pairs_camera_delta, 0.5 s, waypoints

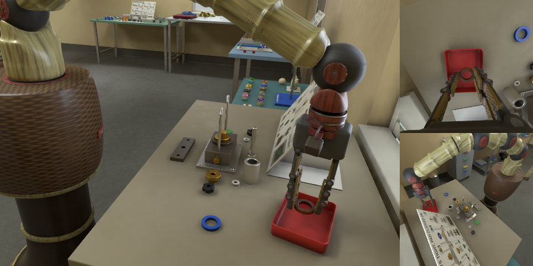R 222 139 629, -3 89 45, -87 -24 42, 39. Base. Camera 1263, 3 -90 -44

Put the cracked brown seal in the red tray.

position x=+3 y=+31 z=+13 rotation rx=-0.4 ry=-0.1 rz=+0.1 grip=-9 | base forward=+0 left=+0 turn_left=+0.0
